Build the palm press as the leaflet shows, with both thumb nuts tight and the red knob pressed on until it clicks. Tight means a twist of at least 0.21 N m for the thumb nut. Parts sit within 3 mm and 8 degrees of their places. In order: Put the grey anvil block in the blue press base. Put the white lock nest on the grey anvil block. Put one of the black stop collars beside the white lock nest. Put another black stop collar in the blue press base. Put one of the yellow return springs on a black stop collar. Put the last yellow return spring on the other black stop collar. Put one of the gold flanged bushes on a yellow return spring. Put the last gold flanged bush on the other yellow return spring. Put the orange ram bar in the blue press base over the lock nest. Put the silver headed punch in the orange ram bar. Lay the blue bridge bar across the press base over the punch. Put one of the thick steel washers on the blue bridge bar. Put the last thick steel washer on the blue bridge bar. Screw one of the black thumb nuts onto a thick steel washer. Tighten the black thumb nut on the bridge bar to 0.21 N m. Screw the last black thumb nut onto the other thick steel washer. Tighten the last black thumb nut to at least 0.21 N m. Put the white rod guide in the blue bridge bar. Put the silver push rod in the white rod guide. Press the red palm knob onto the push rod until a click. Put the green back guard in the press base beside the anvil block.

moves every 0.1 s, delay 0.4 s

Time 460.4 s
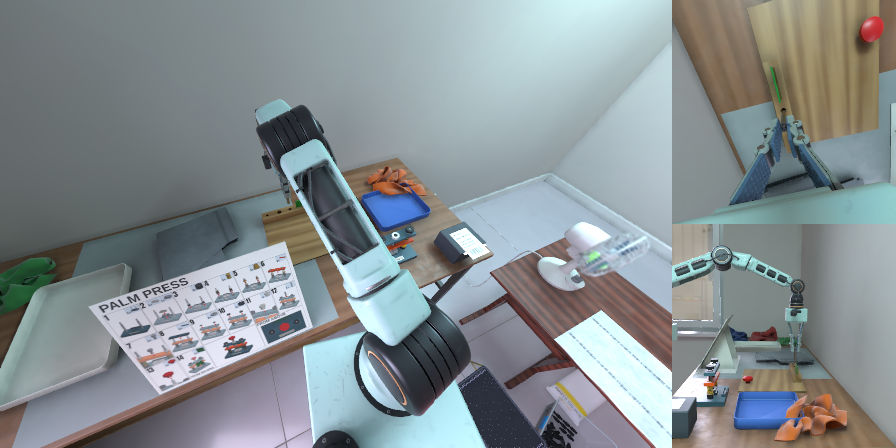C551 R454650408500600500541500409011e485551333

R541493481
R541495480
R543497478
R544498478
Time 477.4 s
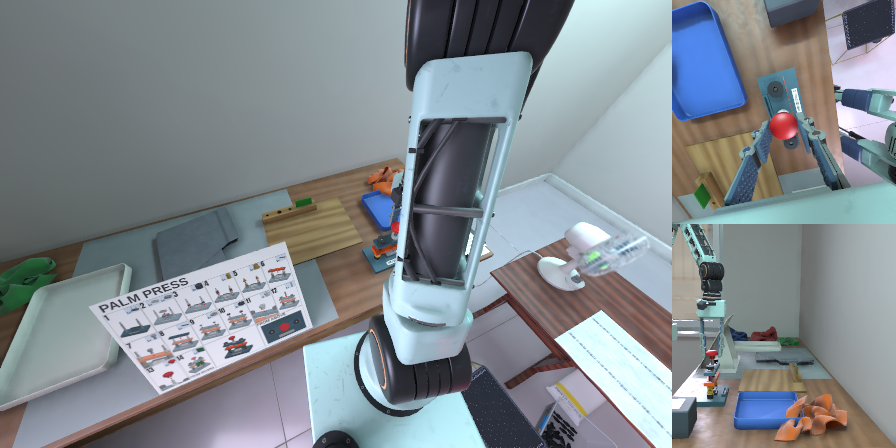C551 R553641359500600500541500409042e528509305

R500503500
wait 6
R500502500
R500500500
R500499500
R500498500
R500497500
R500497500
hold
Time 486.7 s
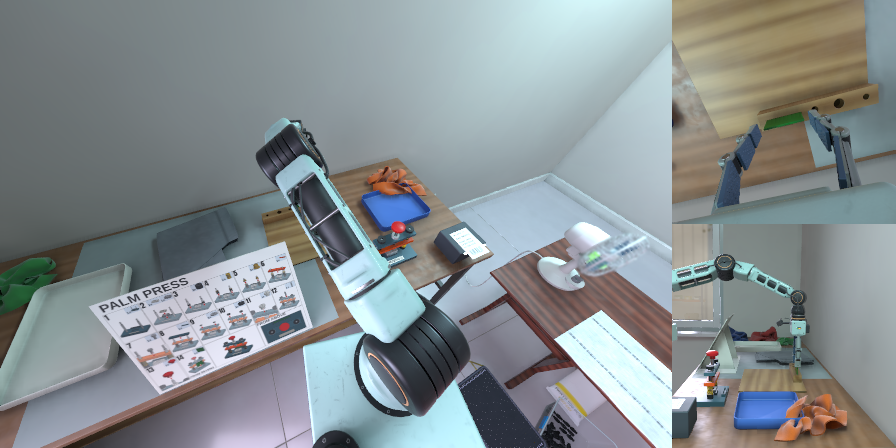C551 R465663416500600500408500462084e482561336

hold
R501500500500500500460
R501500500500500500460
R500500500500500500460
R500500500500500500460
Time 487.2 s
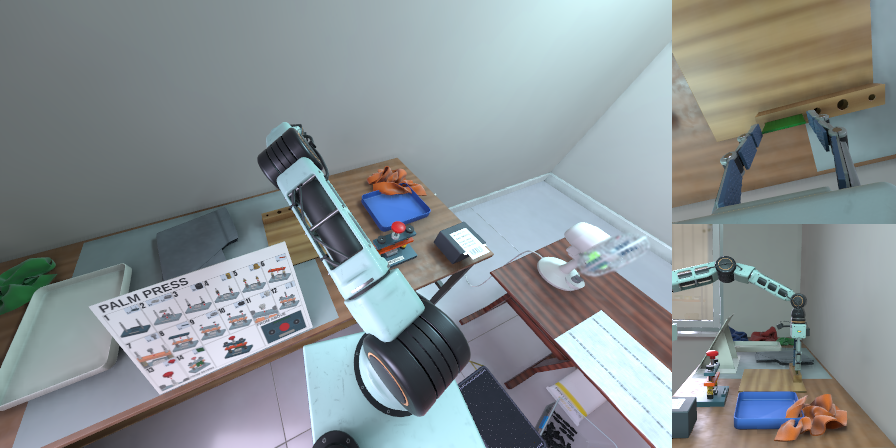C551 R465666416500600500408500462080e482563336

R500500500500500500490
R500500500500500500490
R500500500500500500490
hold
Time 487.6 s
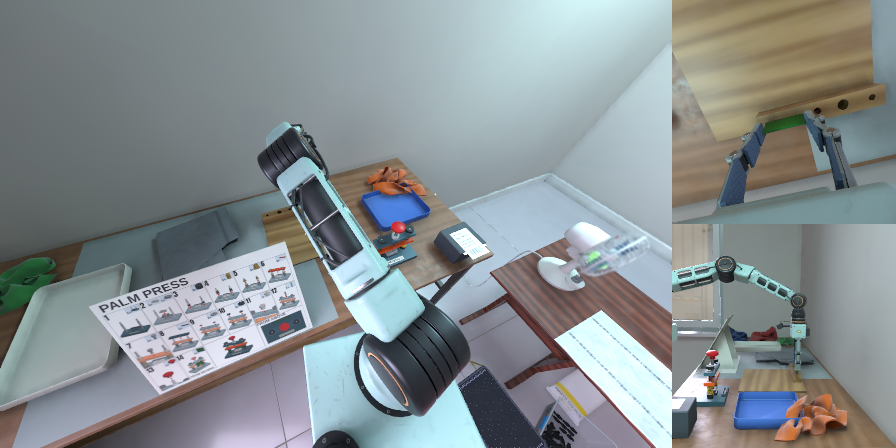C551 R465666416500600500408500462069e482563336

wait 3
R500499500
hold
R500497500
R500496500
R500494500
R500492500
R500491500
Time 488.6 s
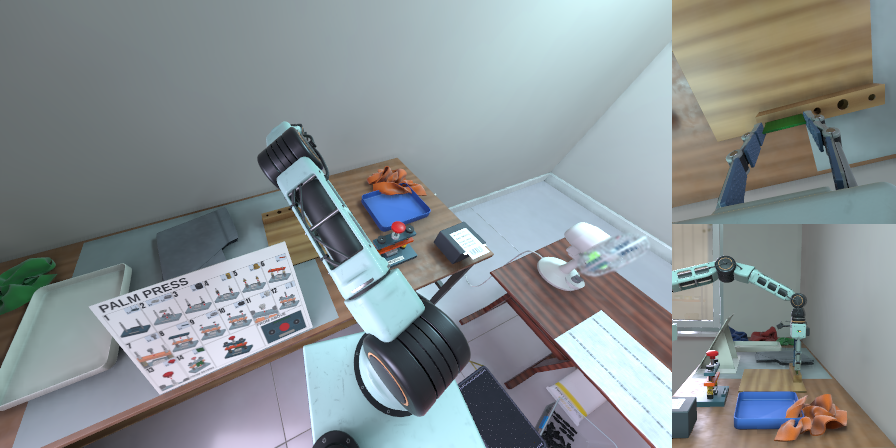C551 R465666416500600500408500462069e482563336

R500492500
R500493500
R500493500
R500494500
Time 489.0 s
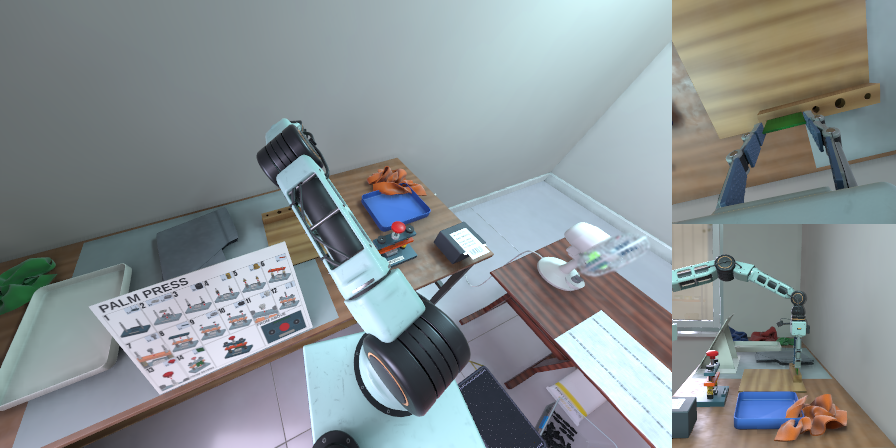C551 R465663416500600500408500462069e482561336

R500495500
R500496500
R500496500
R500497500
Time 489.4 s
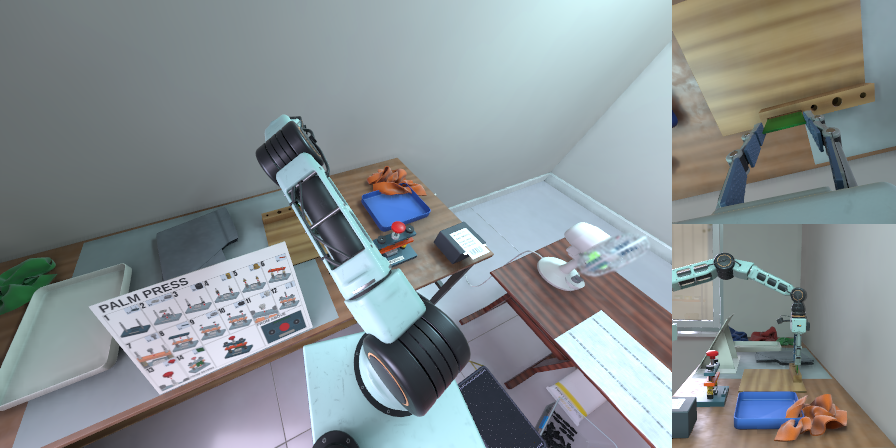C551 R465660416500600500408500462069e483560335

R499498500
hold
hold
hold
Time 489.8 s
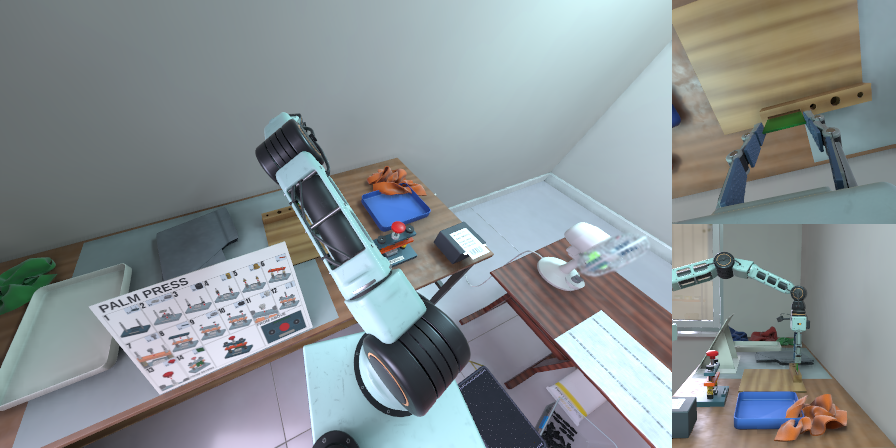C551 R465658416500600500408500462069e483559335

R501496500
R503492499
R510490494
R519490489
R530493483
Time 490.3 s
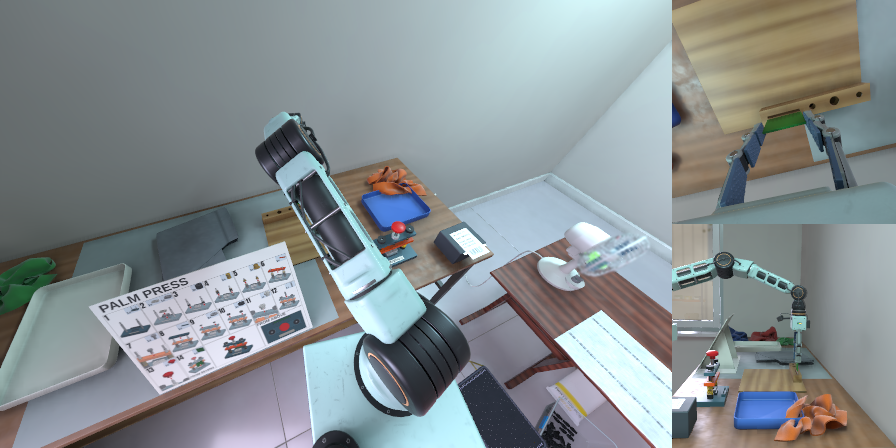C551 R465657416500600500408500462069e483559335

R537497479
R540500477
R541501476
R541501477
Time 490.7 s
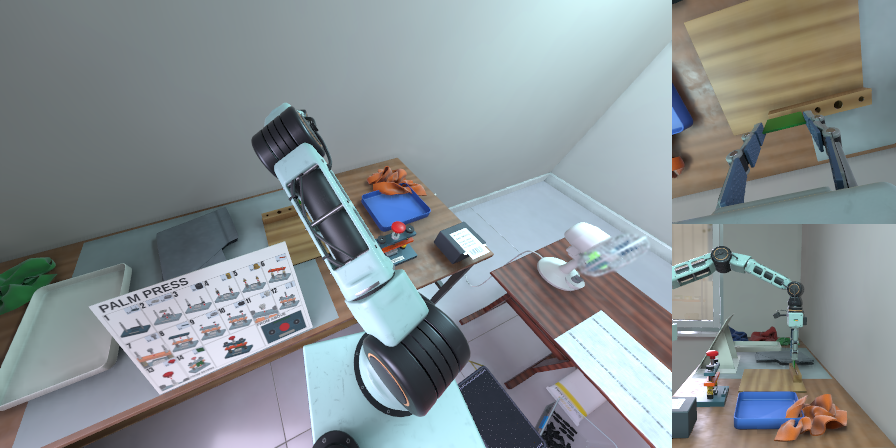C551 R471653413500600500408500462069e484553333

R541501478
R540500478
R539499477500499500500
R539499476
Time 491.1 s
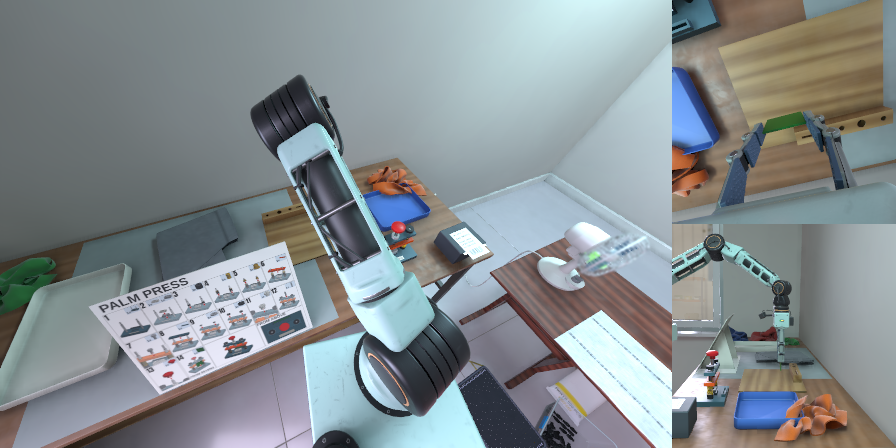C551 R489654403499600500408500462069e488540328

R540500476
R540501477499500499500
R540501477
R539500477
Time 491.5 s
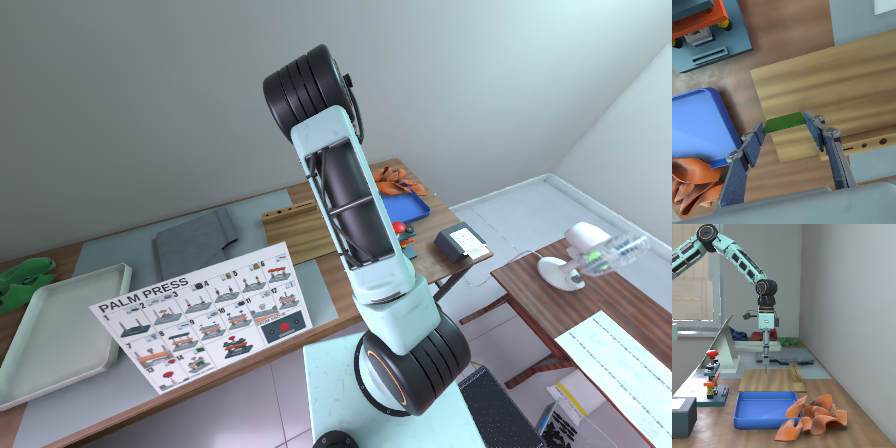C551 R504654394499600501408500461069e495532324

R539500476
R537500478500499500500
R534501480
R529506483
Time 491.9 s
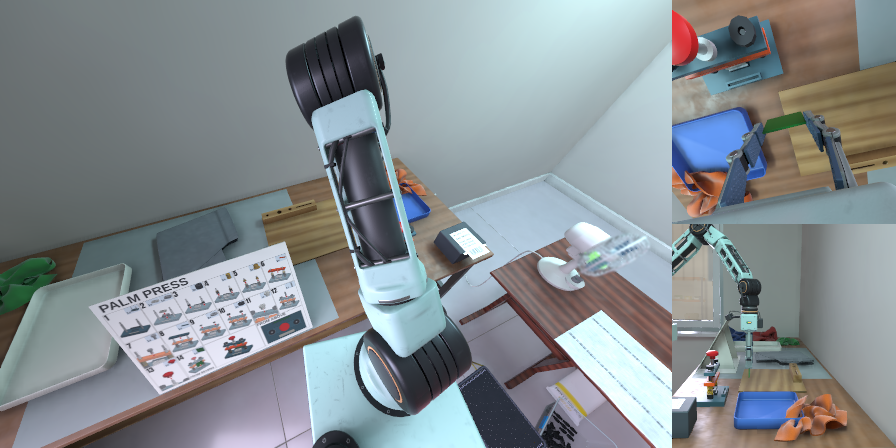C551 R522654384500600501408500460069e503525322

R524512487499500499500
R516516492
R509516497
R504513498
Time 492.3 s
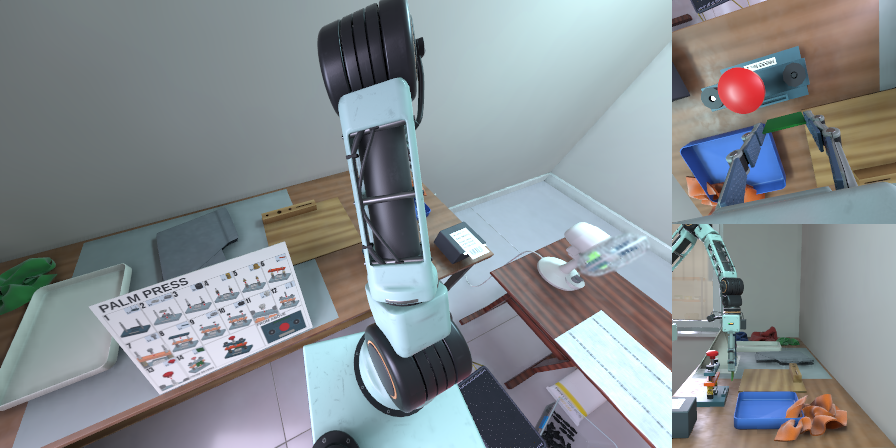C551 R539654374499600501409500460069e512521320

R501510499
R500506499
R500503500
hold
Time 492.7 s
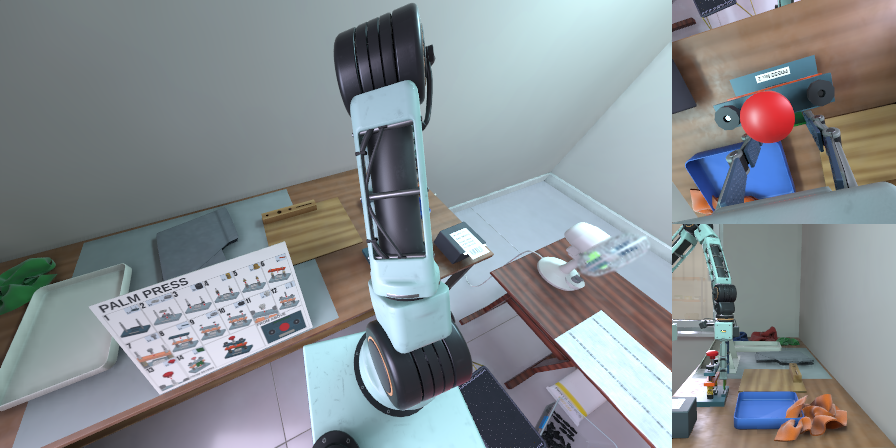C551 R546661371500600500409500460069e516523324

hold
R500500500
hold
hold
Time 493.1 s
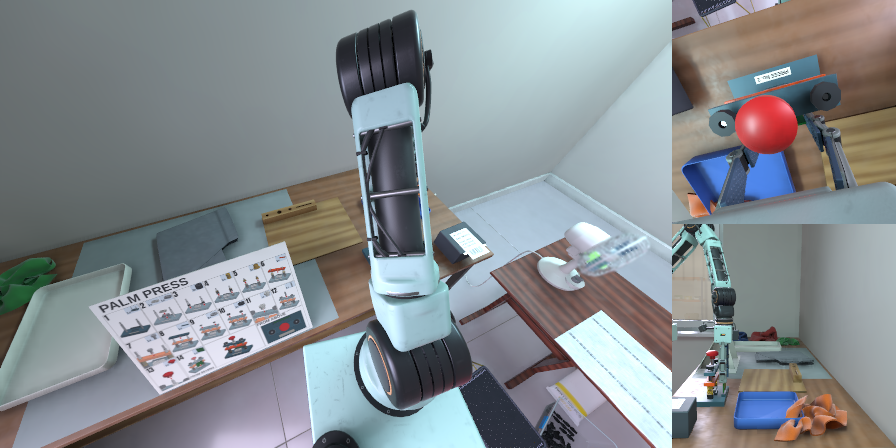C551 R546663371500600500409500459069e516524326

R500501500
hold
R500502500
R500502500
hold
R500501500
R500502500
R500502500
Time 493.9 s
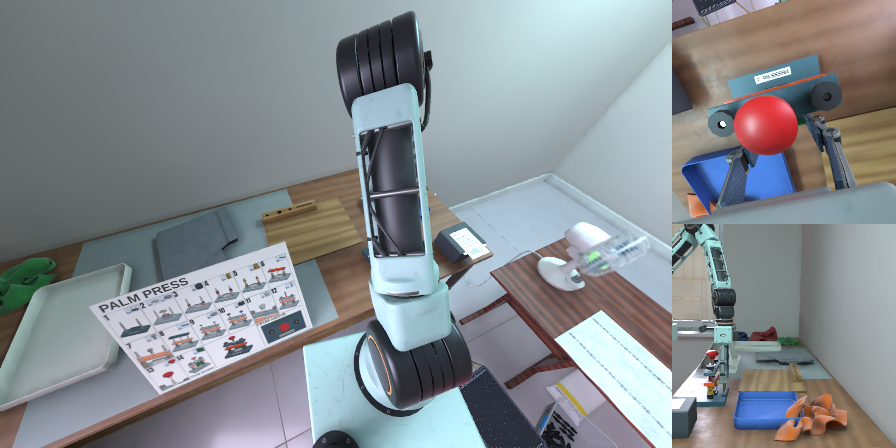C551 R546664371500600500409500460069e516525326

R500502500
R501503500
R501504500
R500503500
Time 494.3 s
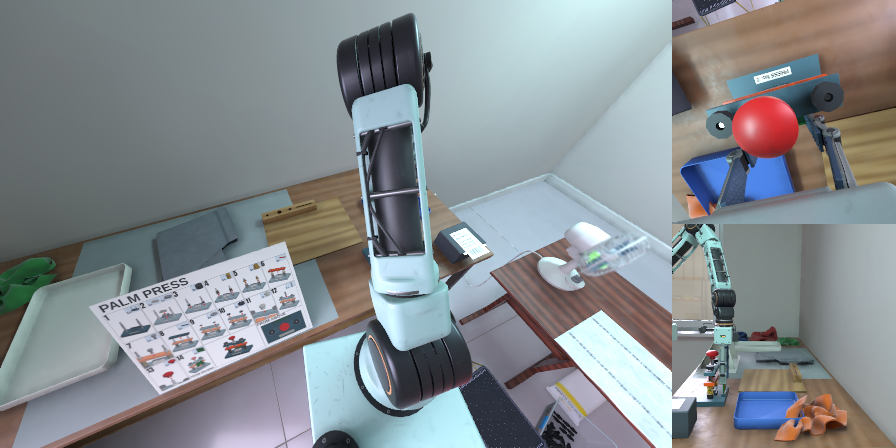C551 R546664371500600500409500460069e517525327

R500502500
R499502500
R500500500
hold
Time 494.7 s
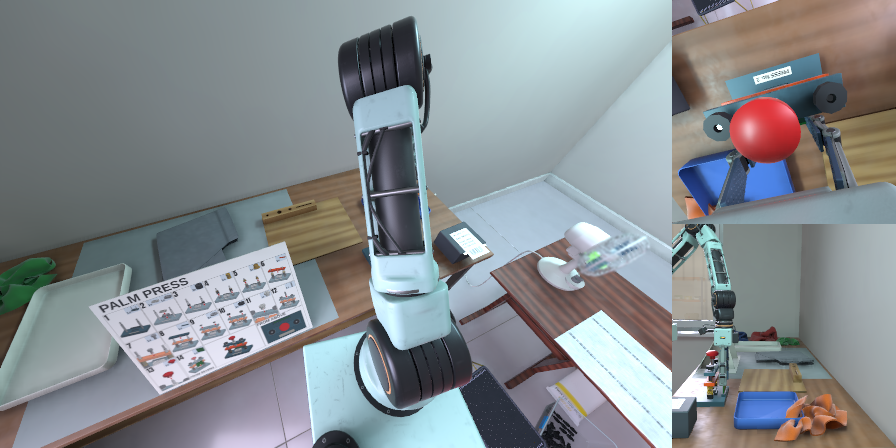C551 R546666371500600500409500460069e517526327

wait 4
R500500500500500500519
hold
hold
hold
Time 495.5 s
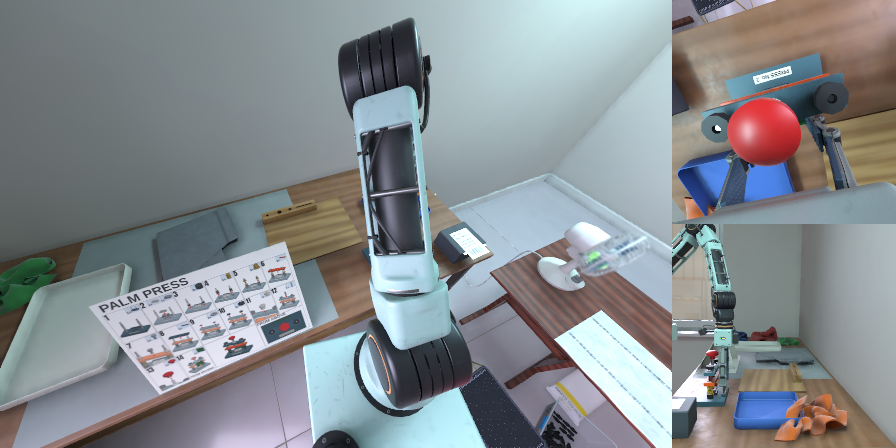C551 R546666371500600500409500460069e517526328

hold
hold
R499496501
R499491501
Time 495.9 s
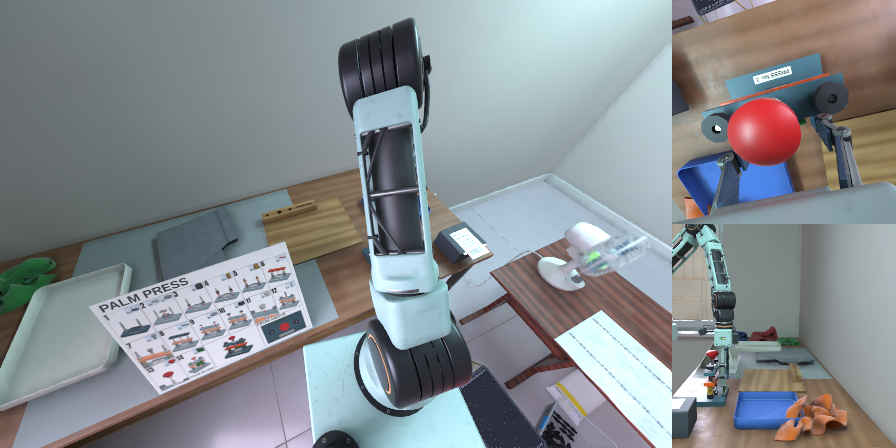C551 R546666371500600500409500460086e517526328

R499481501
R498473501
R491465504
R483463508
R474468513
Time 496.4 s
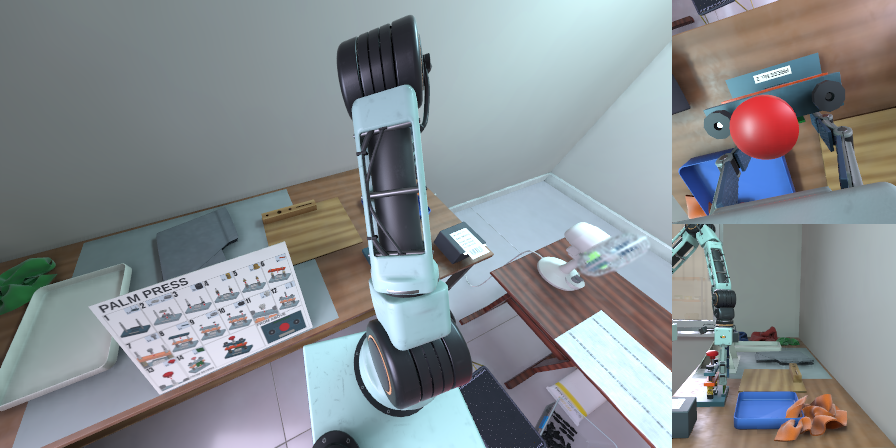C551 R546664371500600500409500459088e517525326

R467477517
R462481519
R459481519
R460482517
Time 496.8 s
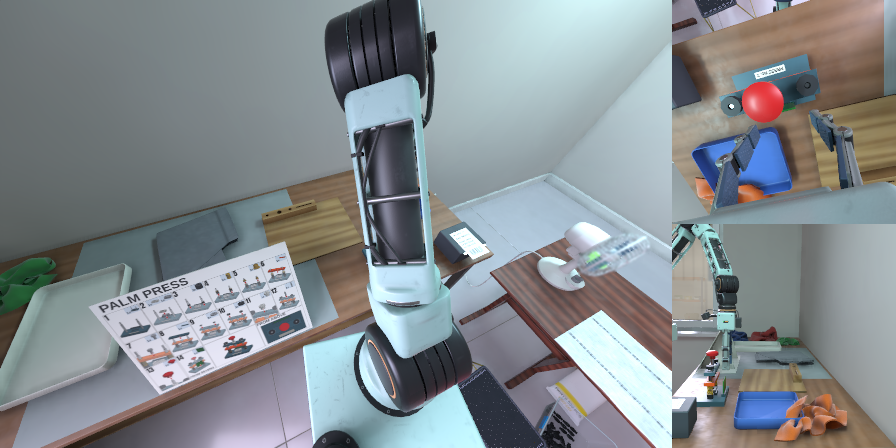C551 R543652372500600501409500460088e513519318

R463483517
R468487515
R473489512
R478491509
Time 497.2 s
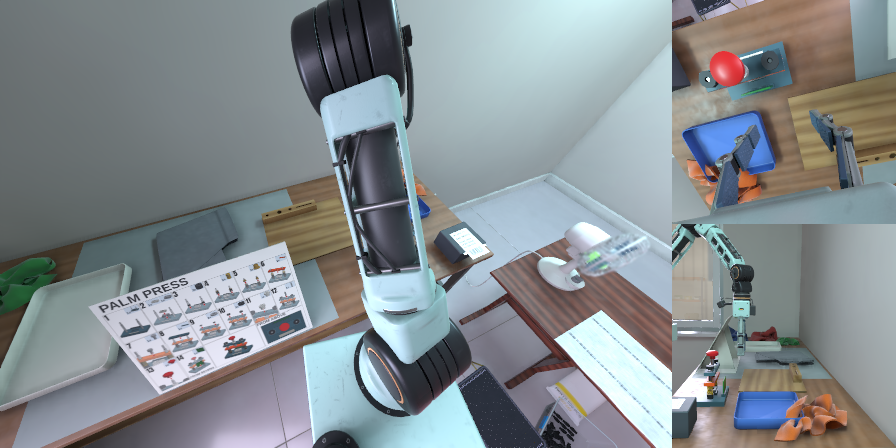C551 R526640380500600500409500460088e506518314

R482491508
R487493506
R490495505
R494497503
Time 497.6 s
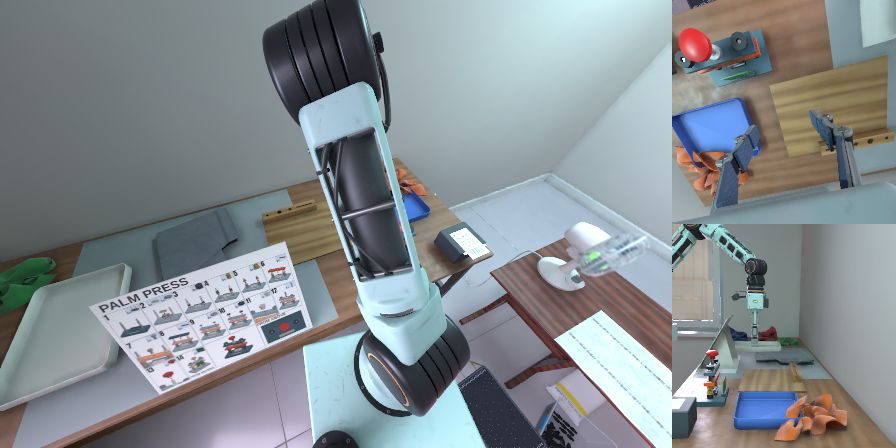C551 R512634387501600500409501460088e500519313

R497498502
R499499501
hold
hold
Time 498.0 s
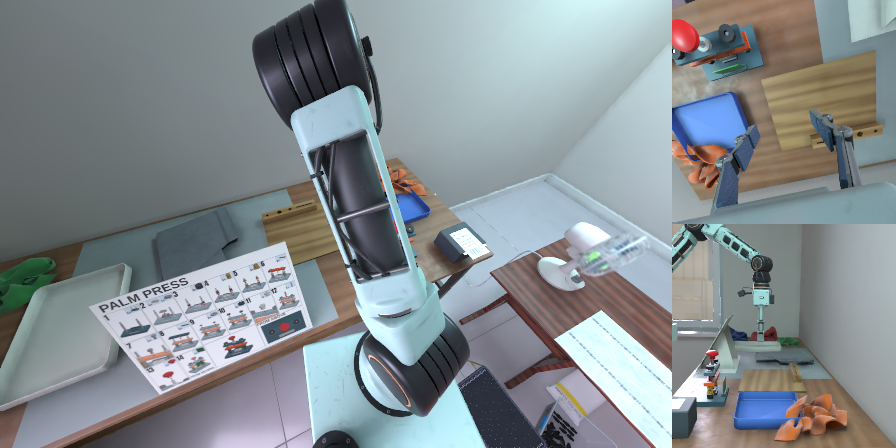C551 R506631389500600500409500460088e498520312

hold
hold
hold
hold
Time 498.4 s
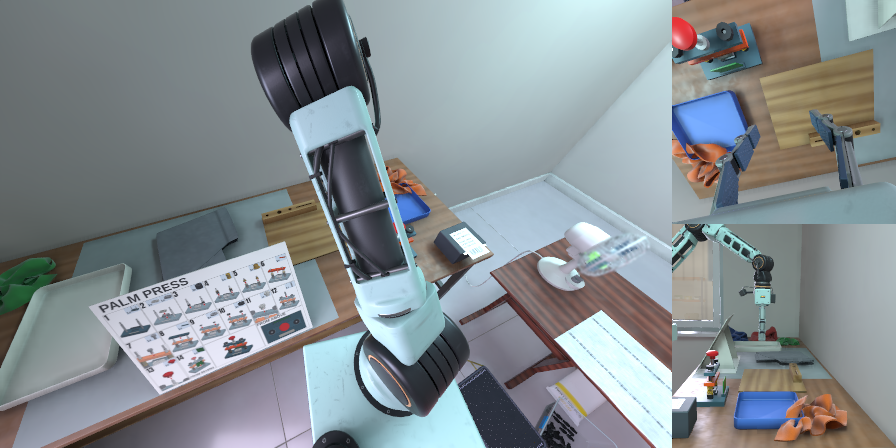C551 R504630390500600500409500460088e498520313

hold
hold
hold
hold
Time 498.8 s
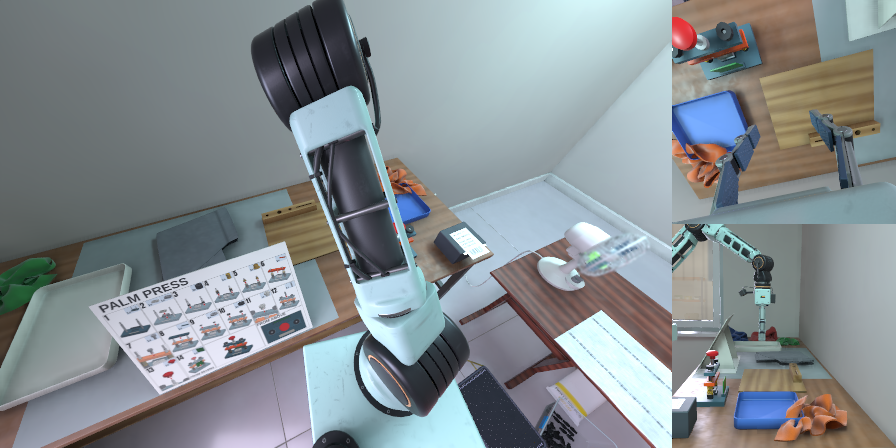C551 R504630390500600500409500460088e498520313

hold
hold
hold
hold
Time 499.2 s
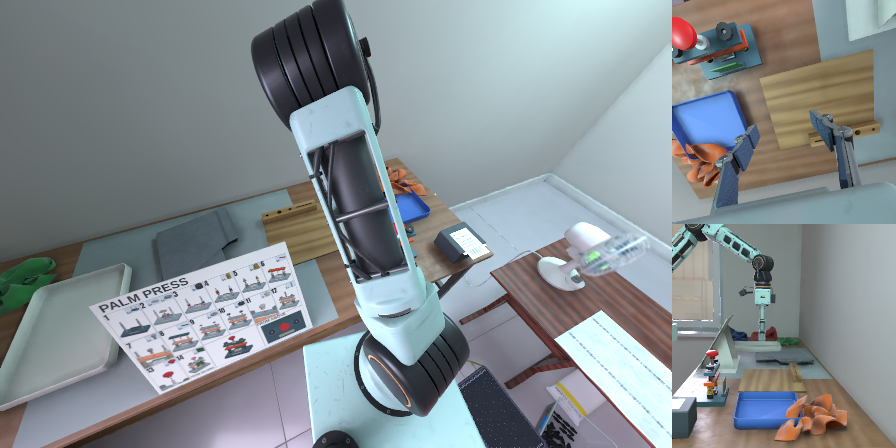C551 R504630390500600500409500460088e498520313

done
